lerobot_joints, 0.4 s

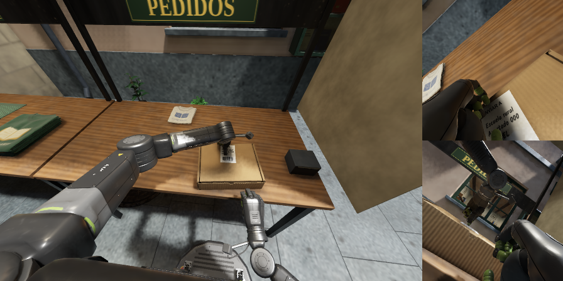R joints -16 30 -48 115 87 47 -77, 337 -95 879, 81 11 -58, 57 6 82, 7, tips 16 17 107, 20 35 72, 6 43 74, -10 40 66, -21 39 60. L joints 68 10 -84 71 38 -72 71, 565 -11 894, -7 -1 -100, -100 -5 8, 28, tips 16 -17 106, 16 -77 107, 6 -44 74, -10 -40 66, -22 -39 59. Torso joints 368. Base. Camera 73 8 1462, 69 8 -72, 11 -99 0
{"right_j1.pos": -15.8, "right_j2.pos": 30.4, "right_j3.pos": -48.3, "right_j4.pos": 115.5, "right_j5.pos": 86.8, "right_j6.pos": 47.3, "right_j7.pos": -76.6, "right_grip.pos": 7, "right_thumb_x.pos": 16.2, "right_thumb_y.pos": 17.1, "right_thumb_z.pos": 106.5, "right_index_x.pos": 19.7, "right_index_y.pos": 35.1, "right_index_z.pos": 71.9, "right_middle_x.pos": 6.2, "right_middle_y.pos": 43.5, "right_middle_z.pos": 73.9, "right_ring_x.pos": -10.1, "right_ring_y.pos": 39.9, "right_ring_z.pos": 66.1, "right_little_x.pos": -21.3, "right_little_y.pos": 39.3, "right_little_z.pos": 59.7, "left_j1.pos": 68.5, "left_j2.pos": 9.6, "left_j3.pos": -84.5, "left_j4.pos": 71.3, "left_j5.pos": 38.4, "left_j6.pos": -71.7, "left_j7.pos": 71.2, "left_grip.pos": 29, "left_thumb_x.pos": 15.9, "left_thumb_y.pos": -17.3, "left_thumb_z.pos": 106.4, "left_index_x.pos": 16.3, "left_index_y.pos": -77.3, "left_index_z.pos": 107.0, "left_middle_x.pos": 6.1, "left_middle_y.pos": -43.8, "left_middle_z.pos": 74.4, "left_ring_x.pos": -10.2, "left_ring_y.pos": -40.2, "left_ring_z.pos": 66.4, "left_little_x.pos": -21.7, "left_little_y.pos": -38.5, "left_little_z.pos": 59.5, "t1.pos": 368.2, "forward.pos": 0.0, "left.pos": 0.0, "turn_left.pos": 0.0}

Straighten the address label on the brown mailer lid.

{"right_j1.pos": -15.8, "right_j2.pos": 30.4, "right_j3.pos": -48.3, "right_j4.pos": 115.5, "right_j5.pos": 86.8, "right_j6.pos": 47.3, "right_j7.pos": -76.6, "right_grip.pos": 7, "right_thumb_x.pos": 16.3, "right_thumb_y.pos": 17.2, "right_thumb_z.pos": 106.5, "right_index_x.pos": 19.7, "right_index_y.pos": 35.5, "right_index_z.pos": 72.1, "right_middle_x.pos": 6.2, "right_middle_y.pos": 43.5, "right_middle_z.pos": 74.0, "right_ring_x.pos": -10.0, "right_ring_y.pos": 40.0, "right_ring_z.pos": 65.9, "right_little_x.pos": -20.9, "right_little_y.pos": 39.3, "right_little_z.pos": 59.7, "left_j1.pos": 68.1, "left_j2.pos": 10.1, "left_j3.pos": -84.5, "left_j4.pos": 73.3, "left_j5.pos": 38.3, "left_j6.pos": -72.9, "left_j7.pos": 72.1, "left_grip.pos": 29, "left_thumb_x.pos": 15.8, "left_thumb_y.pos": -16.9, "left_thumb_z.pos": 106.2, "left_index_x.pos": 16.2, "left_index_y.pos": -76.8, "left_index_z.pos": 108.1, "left_middle_x.pos": 6.1, "left_middle_y.pos": -43.9, "left_middle_z.pos": 74.8, "left_ring_x.pos": -10.2, "left_ring_y.pos": -40.1, "left_ring_z.pos": 66.8, "left_little_x.pos": -21.5, "left_little_y.pos": -38.5, "left_little_z.pos": 59.5, "t1.pos": 368.2, "forward.pos": 0.0, "left.pos": -0.1, "turn_left.pos": 0.0}
